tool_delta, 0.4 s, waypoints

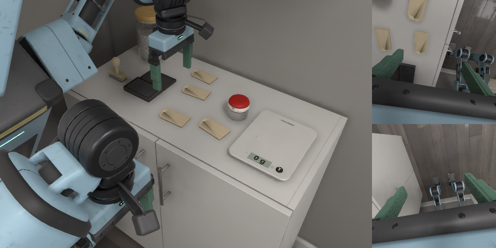R -98 485 280, 0 100 0, -59 0 -81, 110. L -30 480 712, 0 100 0, -59 0 -81, 110. Camera 674, 0 67 74, 100 -1 0

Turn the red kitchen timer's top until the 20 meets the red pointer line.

L508487501500500496496
